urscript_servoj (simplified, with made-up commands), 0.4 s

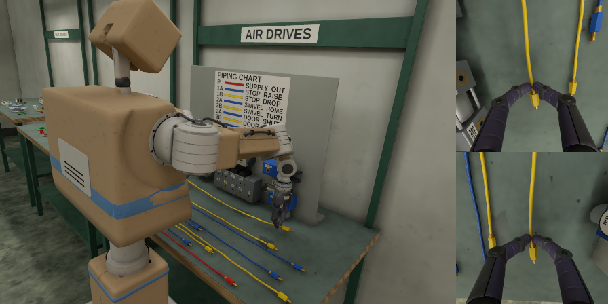R joints 86 2 -121 38 -66 21 129, 507 -208 48, 0 0 -100, 100 4 0, 0, tips 0 -9 147, 0 7 147. L joints 87 21 -122 41 -64 22 114, 504 364 48, 0 0 -100, -100 4 0, 0, tips 0 9 147, 0 -8 147. Torso joints 591. Base. Camera -335 -703 631, 70 65 -31, 69 -72 6
right: servoj([1.4956, 0.0436, -2.1062, 0.6594, -1.1491, 0.3613, 2.2506])
right: rq_move(255)
right: set_thumb([0.000, -0.009, 0.147])
right: set_index([0.000, 0.007, 0.147])
left: servoj([1.5117, 0.3709, -2.1255, 0.7119, -1.1155, 0.3781, 1.9838])
left: rq_move(254)
left: set_thumb([0.000, 0.009, 0.147])
left: set_index([0.000, -0.008, 0.147])
set_torso([0.591])
set_base([0.000, 0.000, 0.0000])

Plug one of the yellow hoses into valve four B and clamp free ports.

right: servoj([1.6124, 0.2490, -1.9565, 1.1511, -1.2264, 0.1752, 2.2519])
right: set_thumb([0.000, 0.021, 0.129])
right: set_index([0.000, -0.033, 0.119])
left: servoj([1.6554, 0.5927, -2.0180, 1.2085, -1.1951, 0.1920, 1.9455])
left: rq_move(255)
left: set_thumb([0.000, -0.021, 0.128])
left: set_index([0.000, 0.032, 0.119])
set_base([0.000, 0.000, -0.0002])
